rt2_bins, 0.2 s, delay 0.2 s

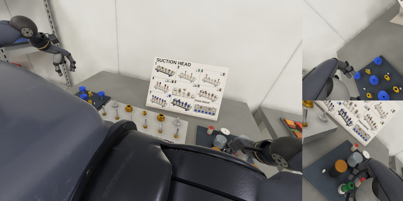R 400 -418 54, 0 0 -100, 99 16 0, 27, tips 15 26 124, 23 68 125, 6 68 125, -10 40 66, -22 39 60. L 507 379 205, 0 0 -100, -100 2 0, 52, tips 15 -13 124, 24 -80 125, 6 -80 125, -10 -40 66, -21 -39 60. Base. Camera 20 -189 489, 81 21 -55, 30 -95 8

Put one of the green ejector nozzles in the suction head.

0 128 128 128 127 128 128 199 128 132 128 128 124 128 128 125 128 128 128 128 128 128 128 128 128 128 128 128 128 118 128 128 128 128 128 128 128 128 128 128 128 128 128 128 128 128 128 128
